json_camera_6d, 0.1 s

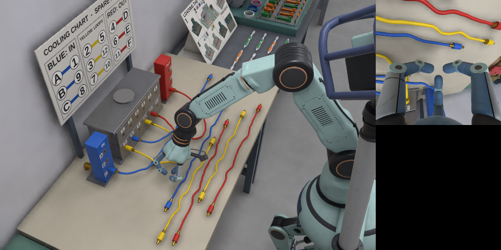R -63 174 1325, -27 81 53, -60 29 -75, 20, tips 0 -18 132, 16 9 132, -15 9 132. Base. Camera 2014, -1 -69 -72
{"arm": {"position": [-0.063, 0.174, 1.325], "rotation": [0.758, 0.513, -0.403, -0.596, 0.293, -0.748], "gripper": 0.020, "thumb": [0.000, -0.018, 0.132], "index": [0.016, 0.009, 0.132], "middle": [-0.015, 0.009, 0.132]}, "base": [0.000, 0.000, 0.000]}

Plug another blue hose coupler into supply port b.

{"arm": {"position": [-0.058, 0.210, 1.304], "rotation": [0.854, 0.416, -0.311, -0.468, 0.355, -0.809], "gripper": 0.020, "thumb": [0.000, -0.019, 0.133], "index": [0.015, 0.010, 0.132], "middle": [-0.015, 0.009, 0.132]}, "base": [0.000, 0.000, 0.000]}
